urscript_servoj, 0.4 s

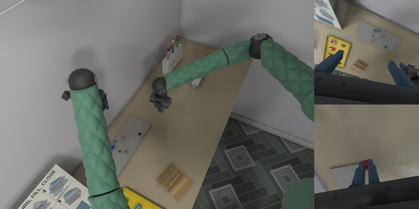R joints 68 64 -88 98 77 -73 -46, 742 -467 121, 1 0 -100, -99 14 -1, 9. L joints 71 0 -51 70 56 -116 55, 888 -150 421, 0 0 -100, 0 -100 0, 110. Torso joints 834. Base. Camera 501 206 1123, 22 -56 -80, -94 -33 -2
servoj([1.1931, 1.1186, -1.5414, 1.7184, 1.3420, -1.2803, -0.7984]) # right
rq_move(234) # right
servoj([1.2461, 0.0005, -0.8967, 1.2286, 0.9704, -2.0308, 0.9653]) # left
rq_move(0) # left
set_torso([0.834])
set_base([0.000, 0.000, 0.0000])

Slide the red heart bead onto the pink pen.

servoj([1.1740, 1.2627, -1.5086, 1.7453, 1.3811, -1.2737, -0.9257]) # right
rq_move(237) # right
servoj([1.2464, 0.0009, -0.8965, 1.2275, 0.9706, -2.0303, 0.9641]) # left
set_base([0.000, 0.000, 0.0001])
